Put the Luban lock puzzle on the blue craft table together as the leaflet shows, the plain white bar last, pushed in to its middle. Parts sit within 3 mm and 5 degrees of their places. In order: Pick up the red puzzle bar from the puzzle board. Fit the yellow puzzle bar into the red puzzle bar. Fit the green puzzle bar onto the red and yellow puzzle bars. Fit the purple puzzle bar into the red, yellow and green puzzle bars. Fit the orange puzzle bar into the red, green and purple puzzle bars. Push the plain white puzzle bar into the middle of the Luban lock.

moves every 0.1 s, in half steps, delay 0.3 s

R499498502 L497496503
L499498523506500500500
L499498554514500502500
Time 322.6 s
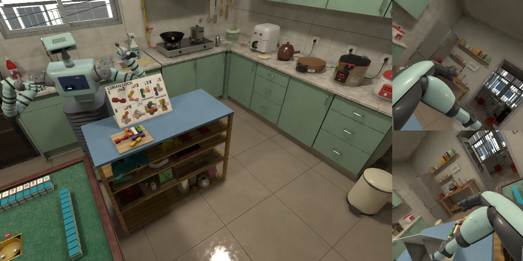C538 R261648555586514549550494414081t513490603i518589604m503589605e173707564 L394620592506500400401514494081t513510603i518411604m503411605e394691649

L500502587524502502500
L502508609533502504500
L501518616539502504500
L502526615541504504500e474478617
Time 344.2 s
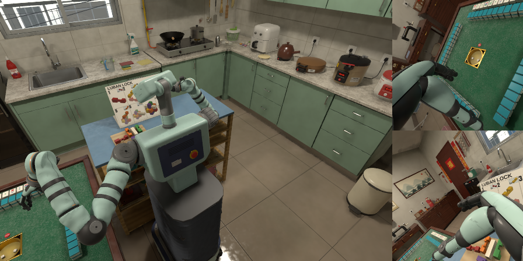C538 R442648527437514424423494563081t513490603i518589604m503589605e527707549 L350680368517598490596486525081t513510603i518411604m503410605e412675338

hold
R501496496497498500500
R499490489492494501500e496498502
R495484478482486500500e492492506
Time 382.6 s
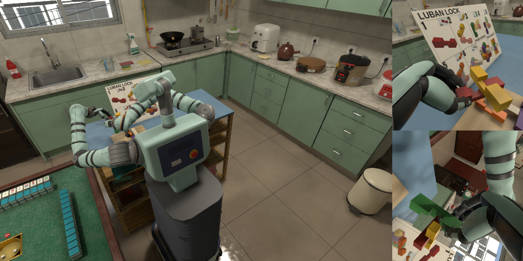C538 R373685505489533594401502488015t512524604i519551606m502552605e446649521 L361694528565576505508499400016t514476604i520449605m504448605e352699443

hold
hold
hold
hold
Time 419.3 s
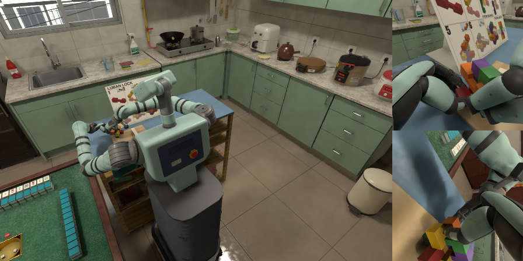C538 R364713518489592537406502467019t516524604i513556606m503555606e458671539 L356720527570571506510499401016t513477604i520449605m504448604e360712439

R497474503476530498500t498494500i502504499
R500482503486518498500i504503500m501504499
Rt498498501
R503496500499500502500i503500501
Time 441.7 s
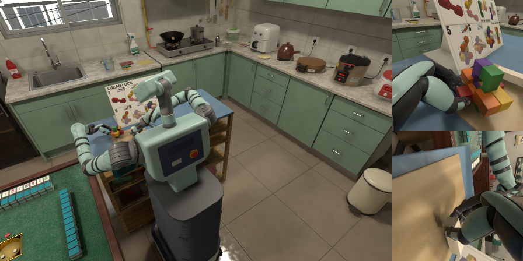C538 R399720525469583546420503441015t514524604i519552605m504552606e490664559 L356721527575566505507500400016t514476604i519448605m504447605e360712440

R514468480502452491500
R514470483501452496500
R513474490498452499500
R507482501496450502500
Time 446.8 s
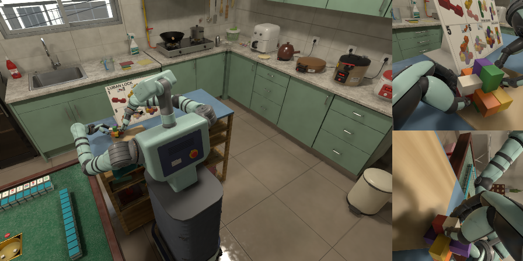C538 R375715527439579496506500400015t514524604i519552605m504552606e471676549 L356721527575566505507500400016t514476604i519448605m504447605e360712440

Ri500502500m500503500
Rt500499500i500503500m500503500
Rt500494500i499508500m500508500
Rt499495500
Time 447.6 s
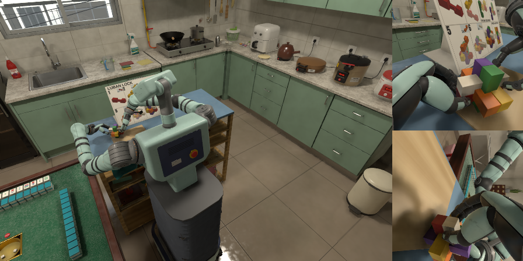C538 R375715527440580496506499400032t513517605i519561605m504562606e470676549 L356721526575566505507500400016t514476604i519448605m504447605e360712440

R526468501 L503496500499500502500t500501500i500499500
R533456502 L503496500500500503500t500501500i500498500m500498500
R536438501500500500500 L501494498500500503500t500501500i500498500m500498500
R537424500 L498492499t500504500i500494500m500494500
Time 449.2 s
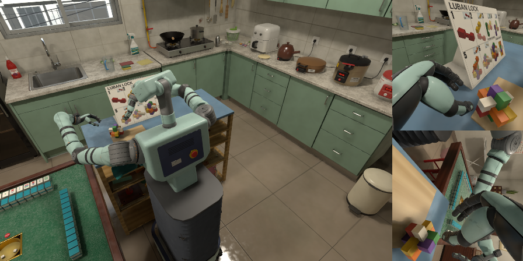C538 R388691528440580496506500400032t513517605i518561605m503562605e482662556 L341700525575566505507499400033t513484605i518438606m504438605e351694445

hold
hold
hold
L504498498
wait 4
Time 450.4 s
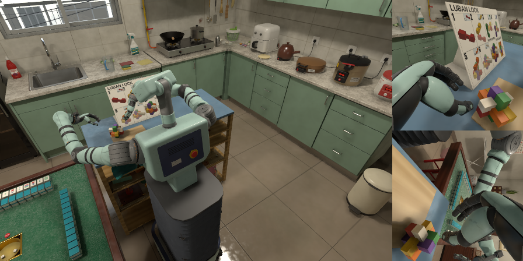C538 R388691528440580496506500400032t513517605i518561605m503562605e482662556 L340700525575566505507499400032t513483605i518438606m504438605e351694445

hold
hold
hold
hold
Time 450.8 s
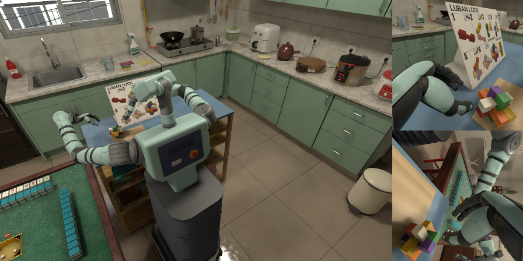C538 R388691528440580496506500400032t513517605i518561605m503562605e482662556 L340700525575566505507499400032t513483605i518438606m504438605e351694445

done
